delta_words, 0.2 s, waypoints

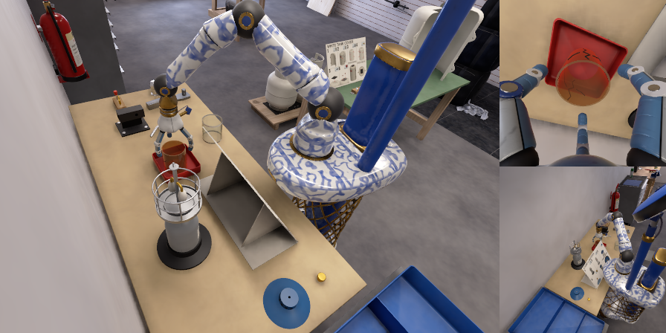R -225 715 791, 0 100 0, 40 0 -91, 115, tips 0 -65 147, 57 33 147, -57 32 147. Base. Camera 839, 7 71 70, 99 -10 0

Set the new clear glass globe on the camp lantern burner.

R right 7 up 43 away 13 tipright 1 open 1t500500500i500500500m500500500 B500499500
